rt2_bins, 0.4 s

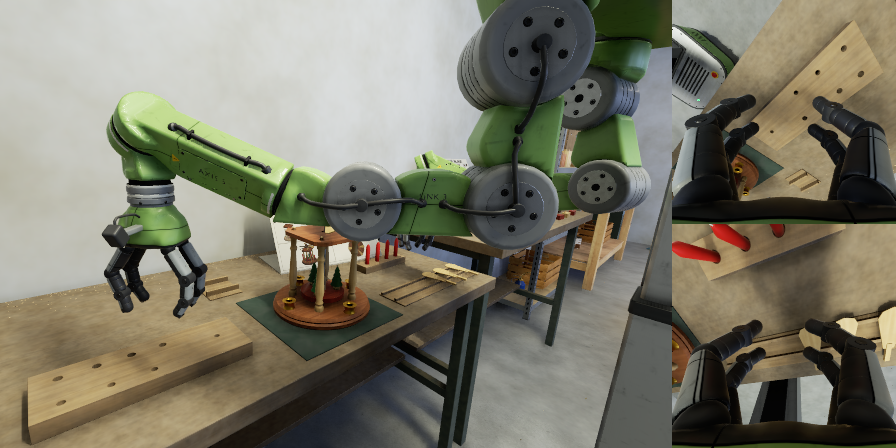R 495 -258 868, 2 10 -100, -27 -96 -10, 46, tips 19 -31 146, 18 31 147, -18 31 146, -18 -31 147. L 431 504 921, 0 -1 -100, 74 68 0, 63, tips 19 39 146, 18 -39 147, -18 -39 147, -18 38 146. Base. Camera -91 635 1160, 71 -67 -22, -68 -74 5

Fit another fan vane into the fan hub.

0 96 108 91 114 132 172 162 128 128 128 128 128 128 128 128 128 128 128 128 128 128 128 128 128 128 129 128 128 128 128 128 128 128 128 128 128 128 128 128 128 128
